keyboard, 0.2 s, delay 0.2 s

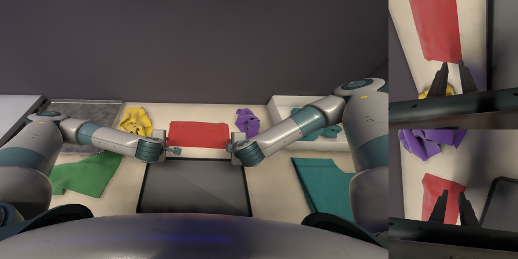R 179 622 335, 1 82 57, -2 57 -82, 25. L -140 620 346, 2 83 56, -2 57 -82, 25. Base. Camera 678, 0 82 57, 100 0 0

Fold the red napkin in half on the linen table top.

R> a1 r17 w1 k5 q6 l2 z11 L> r17 k5 q4 l1 z11
